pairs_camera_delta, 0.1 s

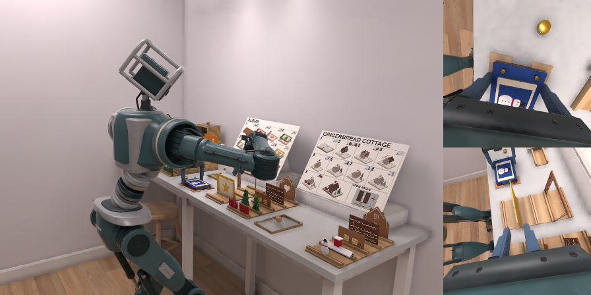R 74 108 1609, -36 67 65, 82 -12 57, 28. L -153 172 1910, -3 98 19, 82 -9 56, 99. Base. Camera 574, 3 -98 -20

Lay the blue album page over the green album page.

L: grip=+11 | base forward=+0 left=+0 turn_left=+0.0
